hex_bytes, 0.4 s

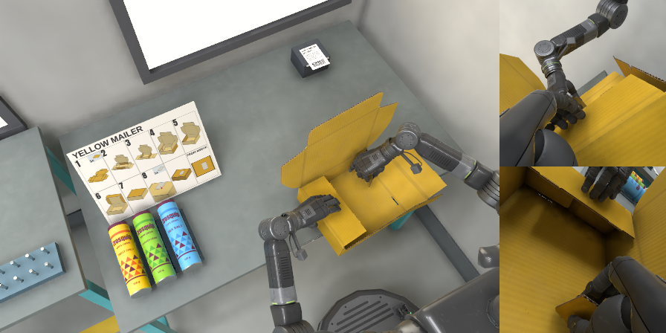R 350 1294 632, 0 100 0, -95 0 -32, 0, tips 17 31 122, 21 44 123, 5 41 123, -12 47 122, -28 88 109. L 194 1250 479, 43 87 25, -75 50 -43, 76, tips 15 -1 124, 21 -92 126, 4 -93 126, -12 -92 122, -27 -92 108. Base. Camera 2112, -3 88 47, 100 4 0

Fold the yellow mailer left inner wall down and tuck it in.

800800800800800800FFF8008008008008008008008008008008008008008008008088188148008008003968008008008008008008008127FF800800800800800800800800800
